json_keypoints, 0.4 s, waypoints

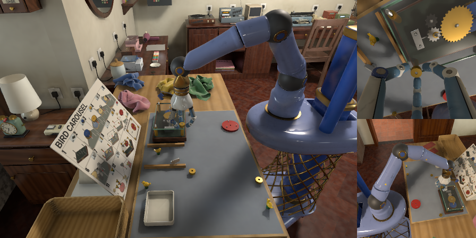R 542 118 98, 0 0 -100, -79 -61 0, 32, tips 0 -25 146, 21 11 146, -19 13 146. Base. Camera 556 849 648, 0 -81 -58, -100 2 -3
{"arm": {"points": [542.3, 118.0, 217.9, 562.6, 133.7, 97.9, 521.7, 102.4, 98.0], "thumb": [0.0, -25.0, 146.2], "index": [20.7, 10.6, 146.2], "middle": [-18.8, 13.3, 146.0]}, "base": [0.0, 0.0, 0.000]}

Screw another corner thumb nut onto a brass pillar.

{"arm": {"points": [541.7, 118.3, 229.2, 563.2, 135.0, 109.1, 519.7, 101.7, 109.2], "thumb": [0.0, -25.6, 146.1], "index": [21.9, 12.4, 146.2], "middle": [-22.7, 13.4, 146.0]}, "base": [-0.1, 0.0, 0.000]}
